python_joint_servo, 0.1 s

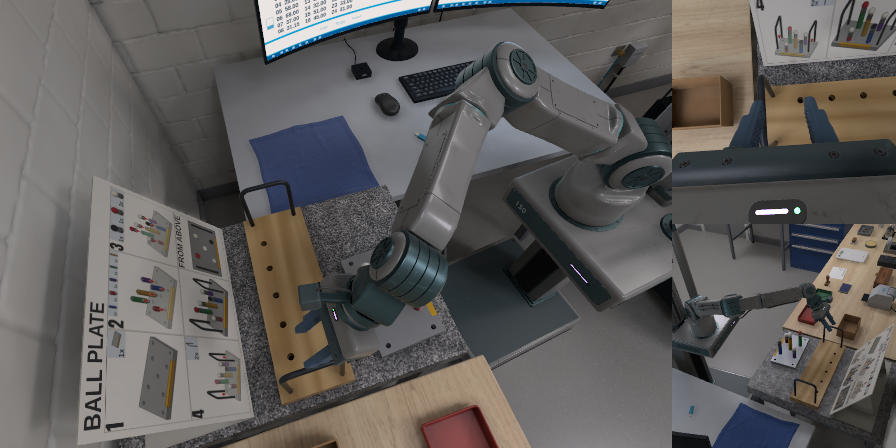R joints 28 61 75 76 92 -62 58, 785 78 1087, 59 -6 -80, -10 -99 0, 43. Torso joints 549. Camera 793 221 1643, -20 -49 -85, -92 40 -2
arm.servo_j([0.482, 1.057, 1.317, 1.323, 1.601, -1.087, 1.010])
arm.gripper.move(0.043)
torso.move(0.549)

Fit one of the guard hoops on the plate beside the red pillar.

arm.servo_j([0.439, 1.074, 1.298, 1.291, 1.590, -1.087, 1.019])
arm.gripper.move(0.026)
